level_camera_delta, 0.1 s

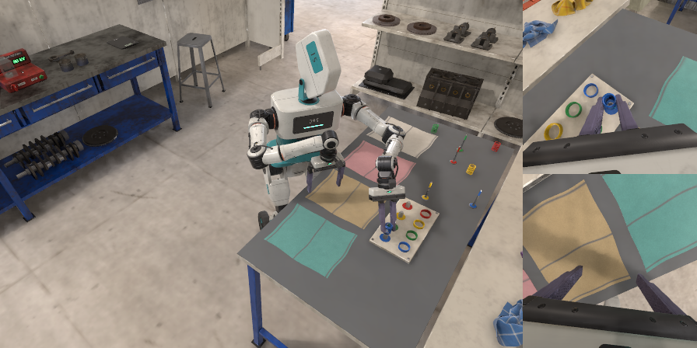R 253 1131 1150, 0 100 0, -97 0 -26, 128. L 477 1136 911, 6 82 -57, -99 0 -11, 29. Base. Camera 2052, -2 67 74, 100 2 0

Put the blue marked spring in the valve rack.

L499513501500500500492 B500500500
